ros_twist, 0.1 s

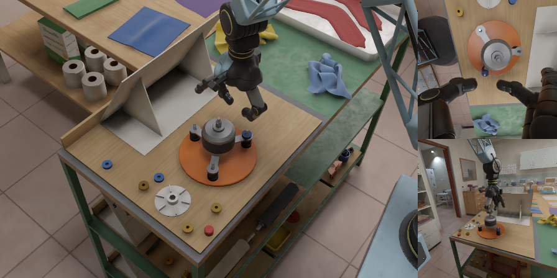R 593 -205 192, 0 1 -100, 96 -29 -1, 37, tips 0 -32 158, 30 114 165, 0 28 161, -30 114 165. Camera 212 578 1102, 33 -55 -77, -86 -51 0

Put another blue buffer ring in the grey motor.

twist: {linear: {x: 0.124, y: 0.220, z: 0.046}, angular: {x: -0.01, y: -0.03, z: 0.92}}
gripper: {position: 0.038}
thumb: {thumb_x: 0.000, thumb_y: 0.000, thumb_z: 0.000}
index: {index_x: 0.000, index_y: 0.013, index_z: -0.008}
middle: {middle_x: 0.000, middle_y: 0.000, middle_z: 0.000}
ring: {ring_x: 0.000, ring_y: 0.013, ring_z: -0.013}
